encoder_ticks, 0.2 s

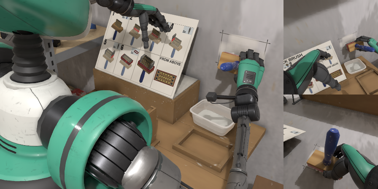R joints 35 38 -22 93 18 7 37, 685 -203 262, 85 46 -27, 31 0 95, 54, tips 16 9 125, 21 78 125, 4 78 125, -12 78 121, -28 79 110. L joints 106 44 -70 113 66 -76 75, 528 35 357, 18 -35 -92, -98 1 -20, 96, tips 15 12 123, 21 -104 125, 4 -106 126, -12 -107 122, -28 -105 102. Torso joints 231. Base. Camera -203 -494 692, 66 54 -53, 63 -78 -1
2451,2482,1799,3103,2248,2126,2468,54,16,9,125,21,78,125,4,78,125,-12,78,121,-28,79,110,3253,2545,1246,3335,2800,1187,2903,96,15,12,123,21,-104,125,4,-106,126,-12,-107,122,-28,-105,102,231,0,0,2048

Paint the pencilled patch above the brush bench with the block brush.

2449,2460,1800,3104,2240,2118,2455,39,16,37,121,20,64,123,4,72,124,-13,74,120,-28,79,110,3252,2547,1246,3335,2801,1188,2902,96,15,12,122,22,-106,124,4,-106,126,-13,-106,122,-28,-104,102,230,0,0,2048
